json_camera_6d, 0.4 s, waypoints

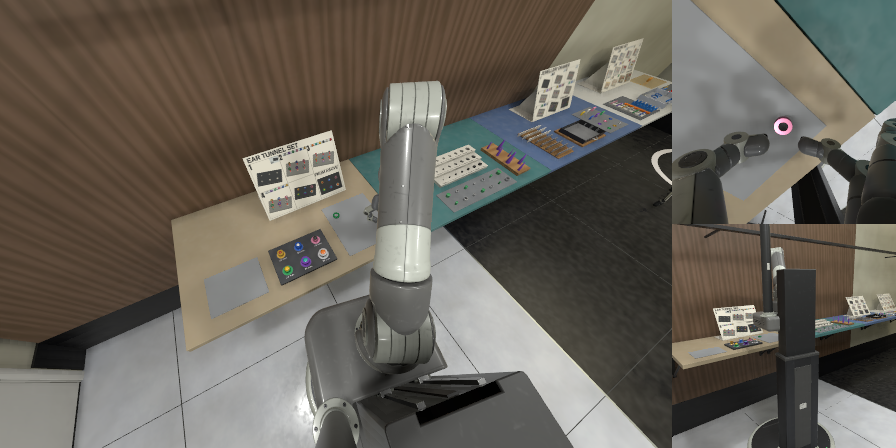R 203 -4 1002, 3 59 81, 92 30 -26, 34, tips 0 -30 158, 30 124 158, 0 27 160, -30 123 158. Base. Camera 871, 0 -57 -82
{"arm": {"position": [0.203, -0.004, 1.002], "rotation": [0.397, -0.749, 0.530, 0.917, 0.304, -0.258], "gripper": 0.034, "thumb": [0.000, -0.030, 0.158], "index": [0.030, 0.124, 0.158], "middle": [0.000, 0.027, 0.160], "ring": [-0.030, 0.123, 0.158]}, "base": [0.000, 0.000, 0.000]}

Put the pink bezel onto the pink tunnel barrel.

{"arm": {"position": [0.206, 0.007, 1.017], "rotation": [0.395, -0.753, 0.525, 0.918, 0.302, -0.258], "gripper": 0.034, "thumb": [0.000, -0.030, 0.158], "index": [0.030, 0.125, 0.157], "middle": [0.000, 0.028, 0.160], "ring": [-0.030, 0.125, 0.157]}, "base": [0.000, 0.000, 0.001]}
